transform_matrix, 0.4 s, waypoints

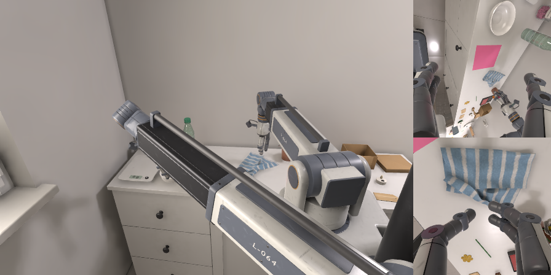R 184 -631 907, 0 -1 -100, -28 -96 0, 19, tips 0 -19 145, 12 17 147, -12 17 147. L 521 -327 1039, -21 -52 -83, 23 -85 47, 126, tips 0 75 145, 12 -74 147, -12 -74 147. Camera 242 363 1478, 18 -87 -46, -98 -18 -5
right matrix: 0.960 -0.281 0.002 0.184 -0.281 -0.960 -0.005 -0.631 0.004 0.004 -1.000 0.907; gripper: 0.019; thumb: 0.000 -0.019 0.145; index: 0.012 0.017 0.147; middle: -0.012 0.017 0.147
left matrix: 0.952 0.228 -0.206 0.521 0.092 -0.851 -0.516 -0.327 -0.293 0.472 -0.831 1.039; gripper: 0.126; thumb: 0.000 0.075 0.145; index: 0.012 -0.074 0.147; middle: -0.012 -0.074 0.147

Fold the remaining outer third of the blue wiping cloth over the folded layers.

right matrix: 0.939 0.345 0.002 0.172 0.345 -0.939 -0.006 -0.641 0.000 0.007 -1.000 0.901; thumb: 0.000 -0.019 0.146; index: 0.012 0.018 0.147
